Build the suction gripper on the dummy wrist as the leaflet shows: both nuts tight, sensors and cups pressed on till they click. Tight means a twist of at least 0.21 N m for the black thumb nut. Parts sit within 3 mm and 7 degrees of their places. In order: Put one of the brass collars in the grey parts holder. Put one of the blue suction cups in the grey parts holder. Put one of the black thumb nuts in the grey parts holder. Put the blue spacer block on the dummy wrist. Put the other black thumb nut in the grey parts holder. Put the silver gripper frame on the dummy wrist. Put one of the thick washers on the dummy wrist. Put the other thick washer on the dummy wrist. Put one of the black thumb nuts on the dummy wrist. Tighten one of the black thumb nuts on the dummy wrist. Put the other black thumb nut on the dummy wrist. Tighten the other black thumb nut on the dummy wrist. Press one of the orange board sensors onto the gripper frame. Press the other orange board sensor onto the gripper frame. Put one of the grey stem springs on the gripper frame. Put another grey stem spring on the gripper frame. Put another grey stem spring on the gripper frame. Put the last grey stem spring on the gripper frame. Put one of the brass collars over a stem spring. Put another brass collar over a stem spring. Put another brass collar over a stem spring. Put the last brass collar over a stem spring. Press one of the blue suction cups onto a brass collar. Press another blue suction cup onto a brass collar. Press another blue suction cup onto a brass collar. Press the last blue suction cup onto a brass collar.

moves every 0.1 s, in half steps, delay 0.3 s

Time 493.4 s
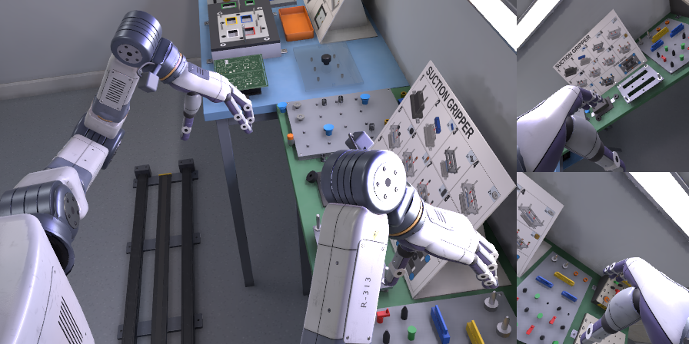C540 R544657377500600500600500509096t515488623i521606624m504606625r487607622l472604602e494660315 L465658469500600500400500491096t515512623i521394624m504394625r487393622l472396602e398675492

hold
R494500484e503502478
R485500458e510494444
R474500429e512492409
R465498406e507490384
R460500392e500480369
R456498387e489472360
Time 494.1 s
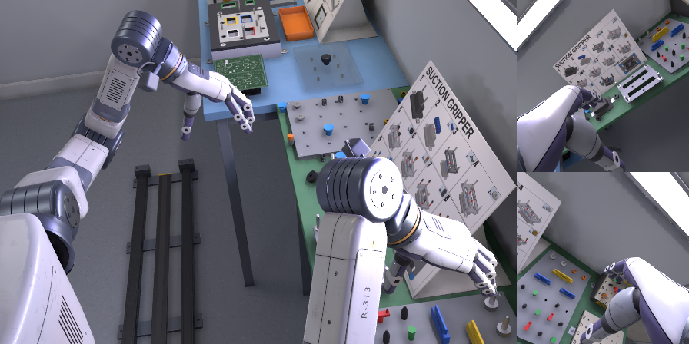C540 R542657372500600500600500509096t515488623i521606624m504606625r487607622l472604602e495660310 L465658469500600500400500491096t515512623i521394624m504394625r487393622l472396602e398675492

R456500387e476466358
R456498387e465460363
R456500387e452458361
R456500387e438456368
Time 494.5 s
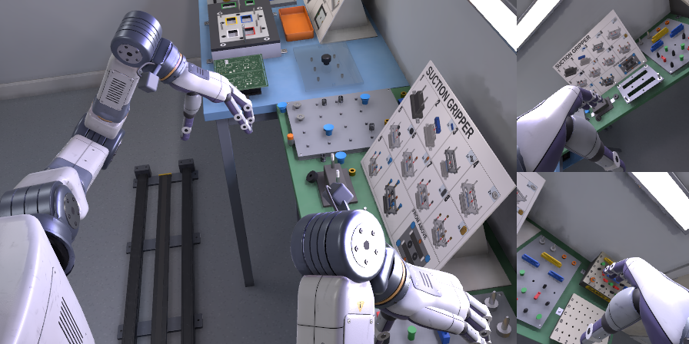C540 R534657351501600500600499509096t515488623i521606624m504606625r487607622l472604602e495657285 L465658469500600500400500491096t515512623i521394624m504394625r487393622l472396602e398675492

R456496387e423454368
R456500387e419476384
R458498391
R460500395
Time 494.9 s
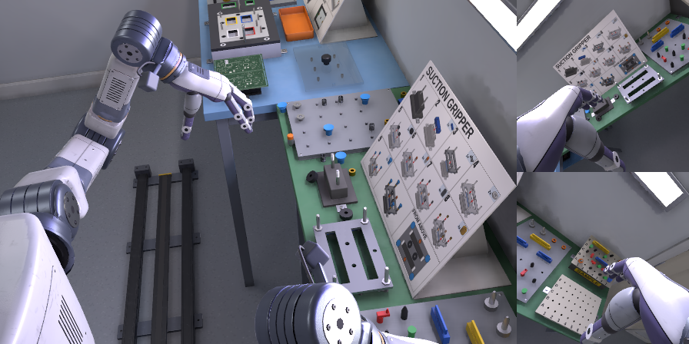C540 R525657328501600500600499509096t515488623i521606624m504606625r487607622l472604602e485649258 L465658469500600500400500491096t515512623i521394624m504394625r487393622l472396602e398675492

R465502406
R473500426
R483498454
R492498480
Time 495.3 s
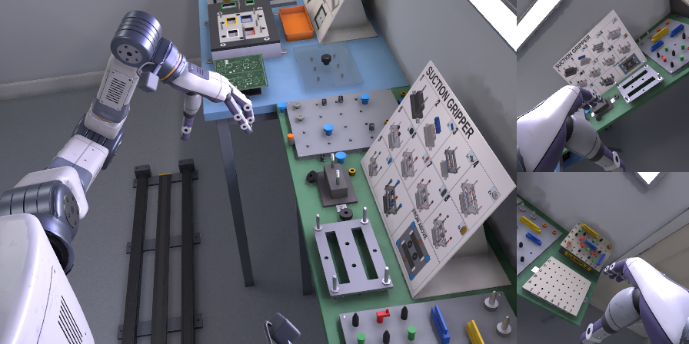C540 R516657307500600500600500509096t515488623i521606624m504606625r487607622l472604602e469647236 L465658469500600500400500491096t515512623i521394624m504394625r487393622l472396602e398675492

hold
hold
hold
hold
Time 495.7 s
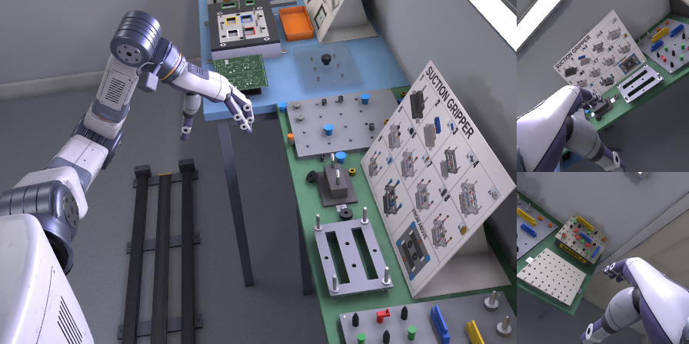C540 R513657298500600500600500509096t515488623i521606624m504606625r487607622l472604602e459648229 L465658469500600500400500491096t515512623i521394624m504394625r487393622l472396602e398675492

B500504498
B500510495
B500517491
B500524488
B499531484
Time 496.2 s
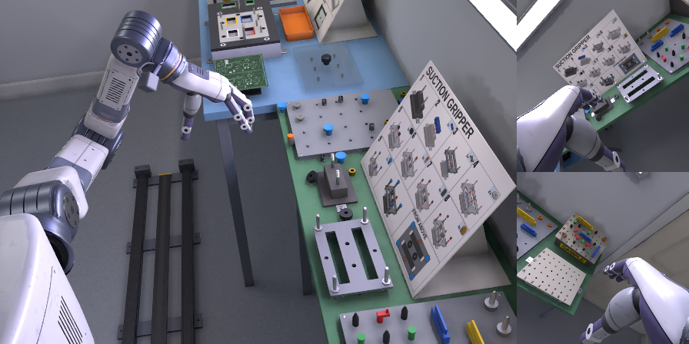C540 R513657298500600500600500509096t515488623i521606624m504606625r487607622l472604602e459648229 L465658469500600500400500491096t515512623i521394624m504394625r487393622l472396602e398675492

B499537481
B499543478
B497549475
B496555473
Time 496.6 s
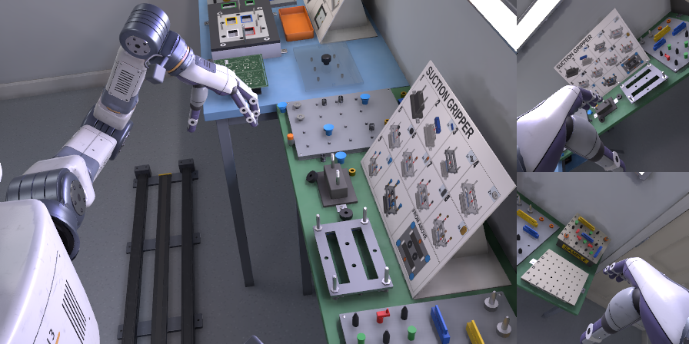C540 R510657304500600500600500506096t515488623i521606624m504606625r487607622l472604602e454648236 L468658476500600500400500495096t515512623i521394624m504394625r487393622l472396602e402675501

B495559471
B493564468
B491566466
B489570464
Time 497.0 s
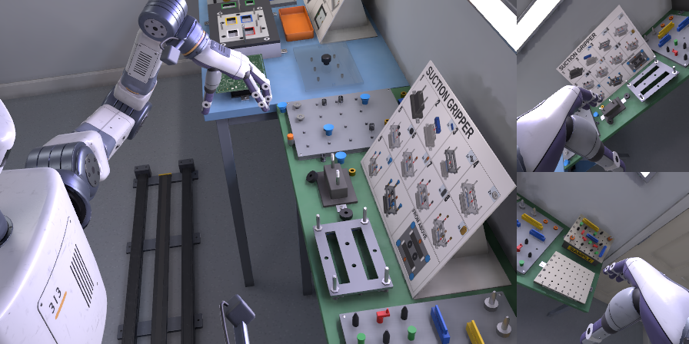C540 R504657315500600500600500499096t515488623i521606624m504606625r487607622l472604602e443648251 L474658489500600500400500502096t515512623i521394624m504394625r487393622l472396602e410675520

B487572464
B485574463
R501500503 B482574462
B480573462
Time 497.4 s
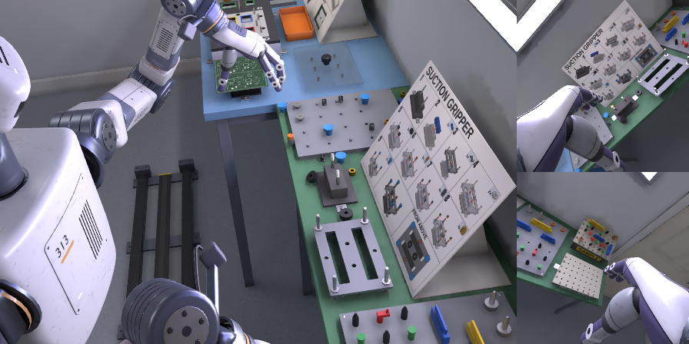C540 R494657331500600500599500489096t515488623i521606624m504606625r487607622l472604602e428648274 L481658508500600500401500511096t515512623i521394624m504394625r487393622l472396602e420675544

B479572463
B477571463
B476567465
B475565466
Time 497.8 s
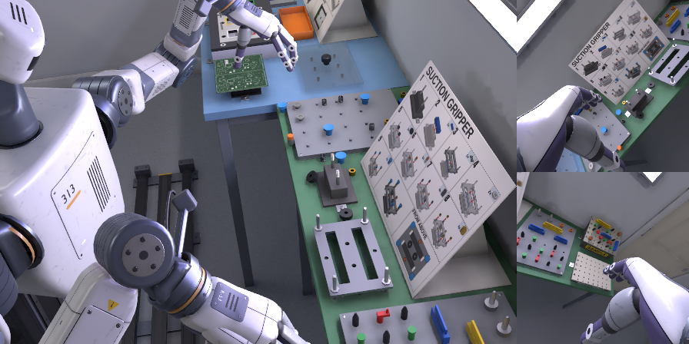C540 R482657352500600500598500478096t515488623i521606624m504606625r487607622l472604602e410648301 L488658529500600500402500522096t515512623i521394624m504394625r487393622l472396602e431675571

B475560468
B475556469
B476552471
B477546474
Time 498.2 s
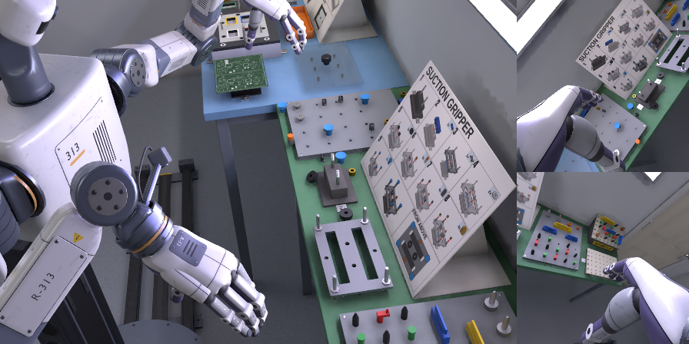C540 R469657372500600500595500468096t515488623i521606624m504606625r487607622l472604602e392648329 L494658547500600500405500532096t515512623i521394624m504394625r487393622l472396602e442675595

B478540477
B481535480
B484529482
B486524485
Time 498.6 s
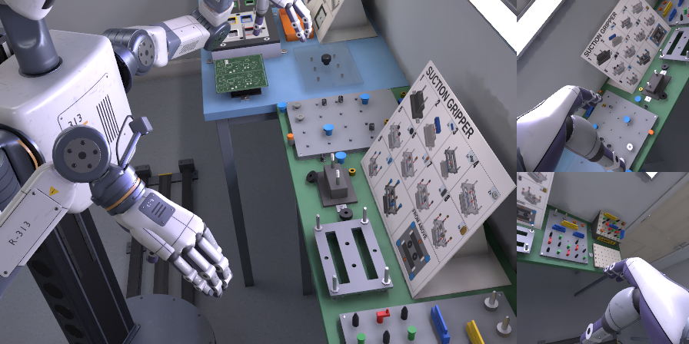C540 R458657388500600500592500460096t515488623i521606624m504606625r487607622l472604602e378648353 L498658561500600500408500540096t515512623i521394624m504394625r487393622l472396602e450675613

B489518489
B493512494
B497505497
hold
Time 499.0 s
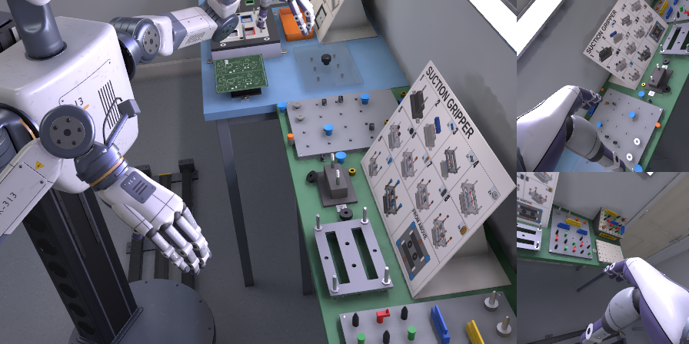C540 R451657399500600500590500455096t515488623i521606624m504606625r487607622l472604602e369648367 L499658569500600500411500545096t515512623i521394624m504394625r487393622l472396602e455675623

hold
hold
hold
hold
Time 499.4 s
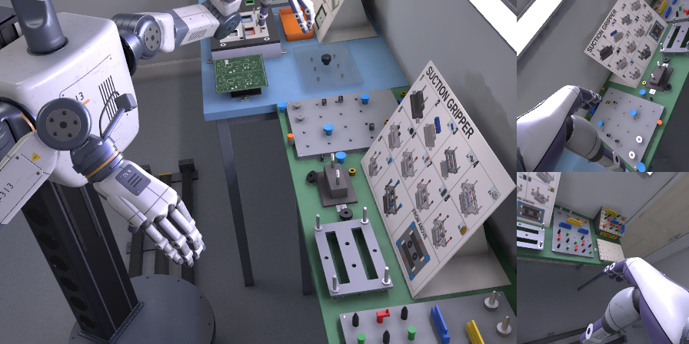C540 R449657401500600500589500454096t515488623i521606624m504606625r487607622l472604602e366648371 L500658571500600499411500546096t515512623i521394624m504394625r487393622l472396602e456675626

hold
hold
hold
hold
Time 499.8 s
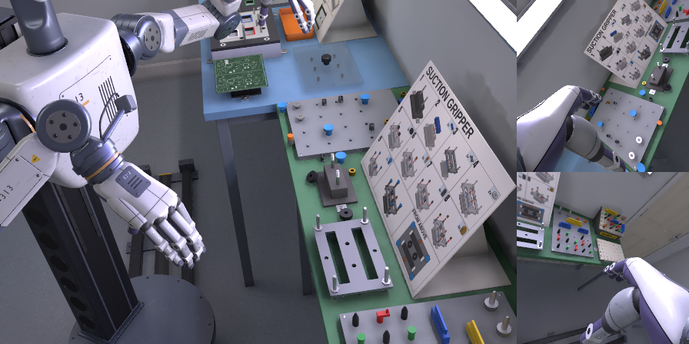C540 R449657401500600500589500454096t515488623i521606624m504606625r487607622l472604602e367648371 L500658571500600500411500546096t515512623i521394624m504394625r487393622l472396602e456675626

L501502498
L505506493499498502500
L509508487498498503500e509504494
L512512482498498503500e511506491
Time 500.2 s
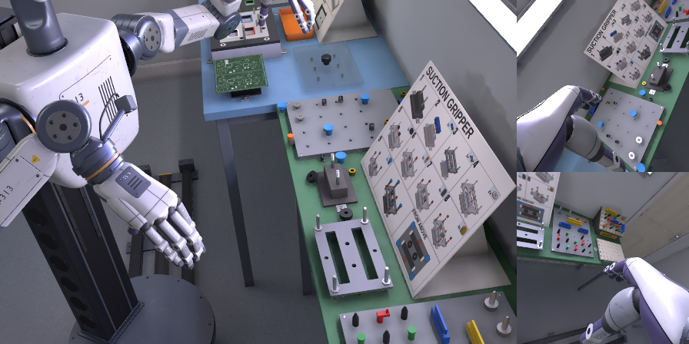C540 R449657401500600500589500454096t515488623i521606624m504606625r487607622l472604602e367648371 L500658570500600500411500546096t515512623i521394624m504394625r487393622l472396602e456675626

L513514477495496504500e512508489
L515518474495494504500e512508489
L517520468494494505500e517508485
L519522462494496505500e518508484
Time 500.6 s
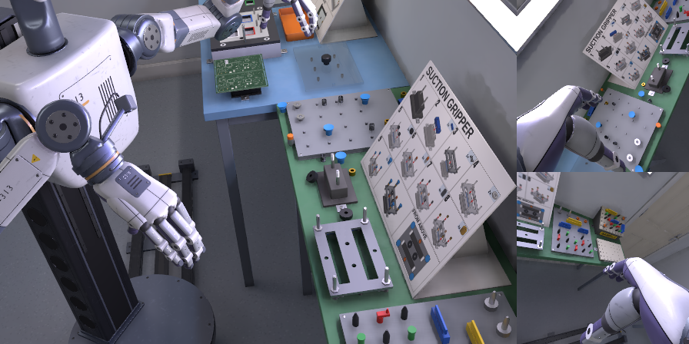C540 R449657401500600500589500454096t515488623i521606624m504606625r487607622l472604602e367648371 L501660568498600498411499545096t515512623i521394624m504394625r487393622l472396602e457676625

L520524456494494505500e522508481
L521526451495494507500e526506479
L522528447495494507500e529506476
L521528441497494505500e529504476
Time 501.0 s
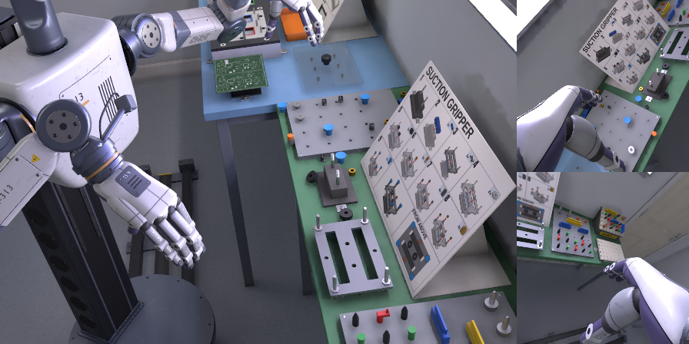C540 R449657401500600500589500454096t515488623i521606624m504606625r487607622l472604602e367648371 L504663562495600495409498542096t515512623i521394624m504394625r487393622l472396602e460677622

L518530438497494505500e530504474
L518530435497494505500
L516532434498494503500
L513530431499494502500e532496471
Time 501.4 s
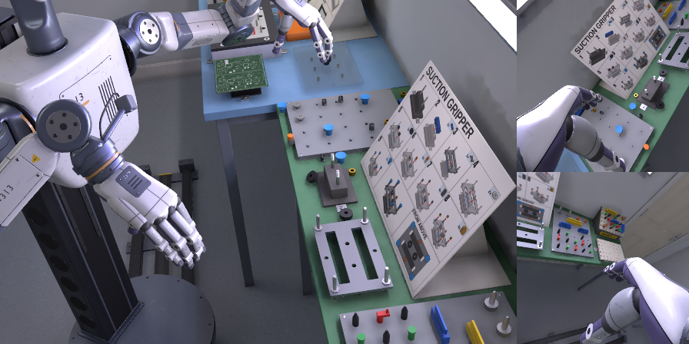C540 R449657401500600500589500454096t515488623i521606624m504606625r487607622l472604602e367648371 L508669551490599492408494538096t515512623i521394624m504394625r487393622l472396602e465678618

L511530430e532492471
L509530431500496500500e531486473
L506530434501496498500e530484474
L504530437501496498500e528482473
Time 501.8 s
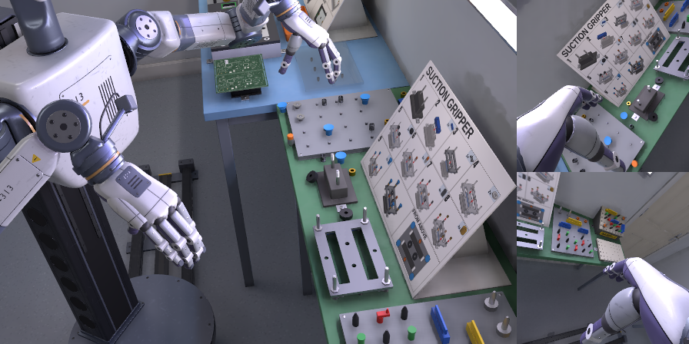C540 R449657401500600500589500454096t515488623i521606624m504606625r487607622l472604602e367648371 L511675538488599490406492534096t515512623i521394624m504394625r487393622l472396602e472678612

L505530440504496498500e530484470
L503528446505496496500e528478473
L502526451503496495500e525476474
L500526457503496495500e522474479
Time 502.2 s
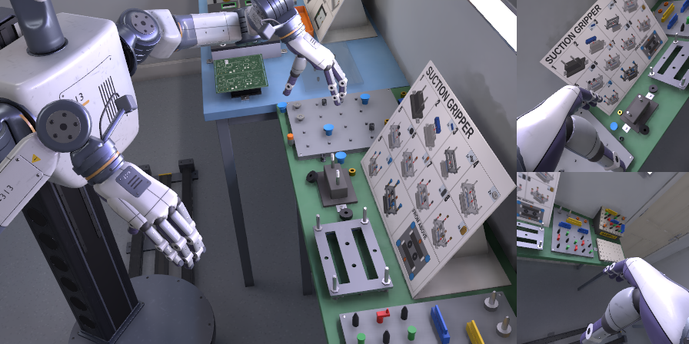C540 R449657401500600500589500454096t515488623i521606624m504606625r487607622l472604602e367648371 L513681524489599491405492532096t515512623i521394624m504394625r487393622l472396602e478675606

L500526461505496493500e521476480
L501524467505498493500e518474481
L500522471505498493500e516476484
L501518477505498493500e514478483
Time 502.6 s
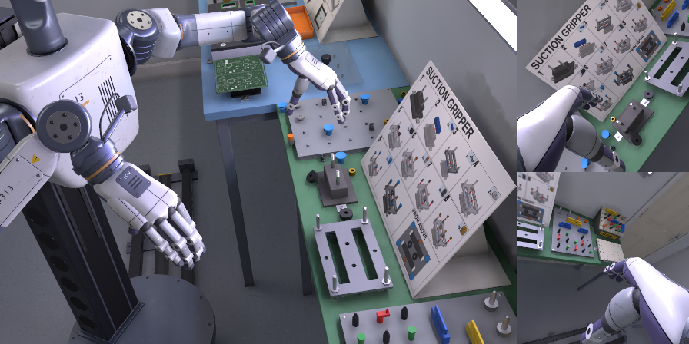C540 R449657401500600500589500454096t515488623i521606624m504606625r487607622l472604602e367648371 L513687514491599494404493529096t515512623i521394624m504394625r487393622l472396602e484670601

L501516481505498493500e513478485
L503514485503498495500e510482490
L503512488502498497500e508482491
L501510491502500497500e506490492
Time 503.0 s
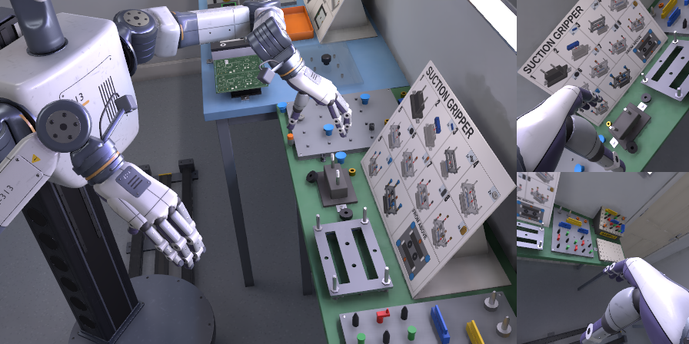C540 R449657401500600500589500454096t515488623i521606624m504606625r487607622l472604602e367648371 L514691509496600498404497527096t515512623i521394624m504394625r487393622l472396602e487666597

L501508496502500497500e503496495
Le501496498
hold
L500500500
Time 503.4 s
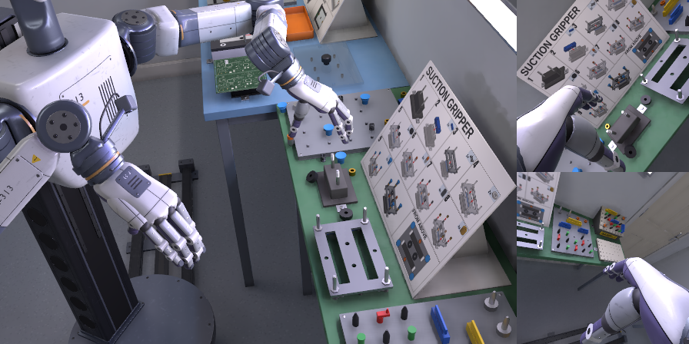C540 R449657401500600500589500454096t515488623i521606624m504606625r487607622l472604602e367648371 L514694506499600500403499526096t515512623i521394624m504394625r487393622l472396602e489662595

hold
hold
hold
Li498500500m500512501r500507501l500501500
Li496500500m500543488r500533498l502518507
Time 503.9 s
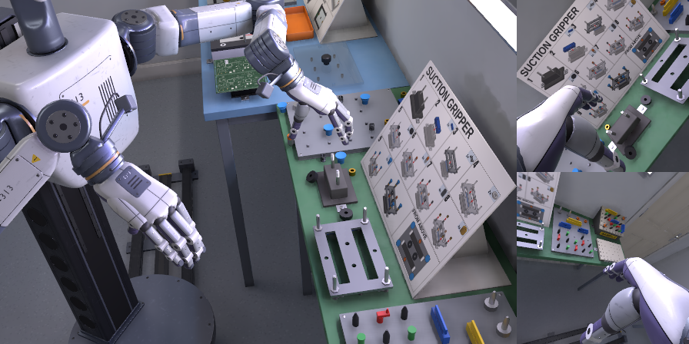C540 R449657401500600500589500454096t515488623i521606624m504606625r487607622l472604602e367648371 L514694506500600500403500526096t515512623i521394624m504394625r487393622l472396602e489662595

Li495500500m501558464r502561474l505549500
Lm502543455r502554453l507562474
Li498500500m502519466r504530452l505543455
Lr502507473l503514462
Lm500502493r500501492l501500480
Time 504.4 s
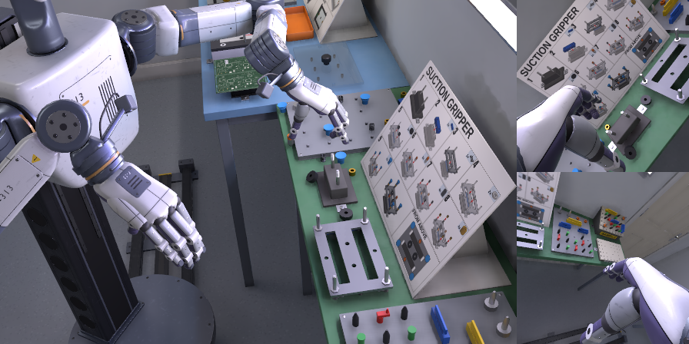C540 R449657401500600500589500454096t515488623i521606624m504606625r487607622l472604602e367648371 L514694506500600500403500526081t515512623i517394624m504437612r486431617l473418609e489662595

Lm500501495r500500495
L505506503500506500500l501500496
L513516509500522500500r500500498
L523526516500536500500t500497501i500503501r500500498l500500499
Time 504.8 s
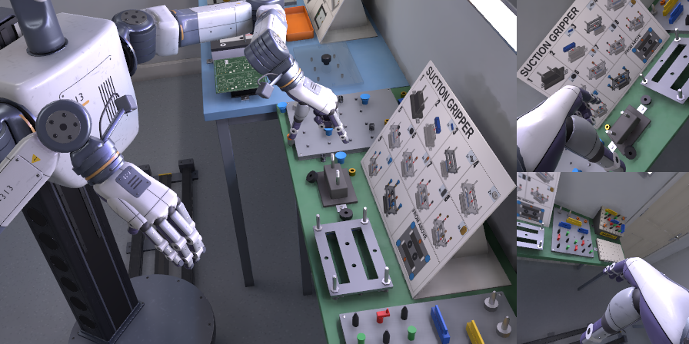C540 R449657401500600500589500454096t515488623i521606624m504606625r487607622l472604602e367648371 L514694506500600500403500526072t515512623i515395624m506456578r490460570l478461563e489662595

L526530518500542500500t500487503i500513503m500500498r500500497l500500498
L526530518498542499500t500491501i500508501m500499500r500500499l500501500
L526530515497542501500t500495501i500507501
L526530515500542500500t500490502i500513501m500500498r500499498l500500499
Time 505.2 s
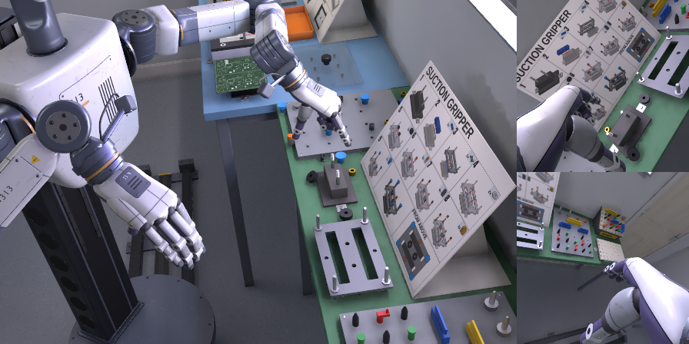C540 R449657401500600500589500454096t515488623i521606624m504606625r487607622l472604602e367648371 L517697507500600501407500538071t515512623i515395624m506457574r490460567l479461560e486662599

L528530516500542500500t500494500i500507500m500500501r500499500l500500501
L526530518500542500500t500493499i500507499
L526530518497542501500i500505499l500500501
L525530517498542499500t500495499i500509500
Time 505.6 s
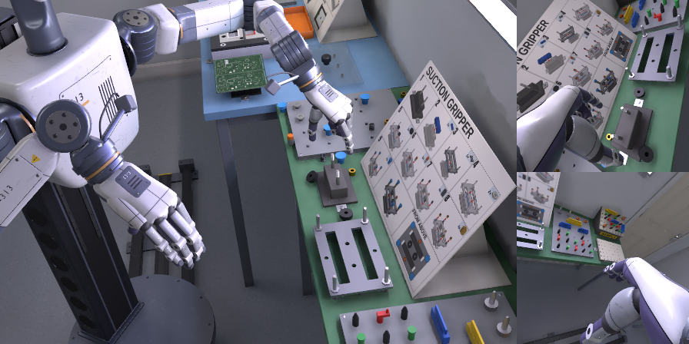C540 R449657401500600500589500454096t515488623i521606624m504606625r487607622l472604602e367648371 L522703510500600500422500563054t515501626i515408626m506456573r490460565l479461559e482662606

L525530517500542500500t500491500i500511500
L525530517500544500500t500490500i500512500
L526530515500542500500t500491500i500506500
L523532516500542500500t500491500i500506500
